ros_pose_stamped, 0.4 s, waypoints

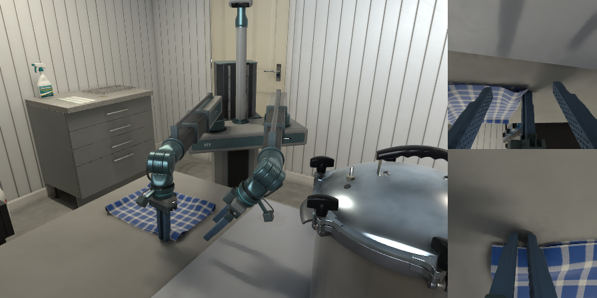R 707 -427 12, 4 -5 -100, -75 -66 0, 12. L 771 -286 68, -28 -58 -77, 90 -44 0, 80. Camera 1536 -403 597, -92 18 -35, 20 98 -1
right_pose: {position: {x: 0.7068, y: -0.4271, z: 0.0125}, orientation: {x: 0.912, y: -0.409, z: 0.028, w: 0.012}}
right_gripper: {position: 0.0115}
left_pose: {position: {x: 0.7708, y: -0.2861, z: 0.0677}, orientation: {x: 0.797, y: 0.498, z: -0.289, w: 0.183}}
left_gripper: {position: 0.0800}

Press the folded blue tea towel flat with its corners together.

right_pose: {position: {x: 0.7062, y: -0.4249, z: 0.0128}, orientation: {x: 0.911, y: -0.410, z: 0.027, w: -0.014}}
right_gripper: {position: 0.0085}
left_pose: {position: {x: 0.7645, y: -0.2930, z: 0.0676}, orientation: {x: 0.803, y: 0.488, z: -0.292, w: 0.178}}
left_gripper: {position: 0.0690}
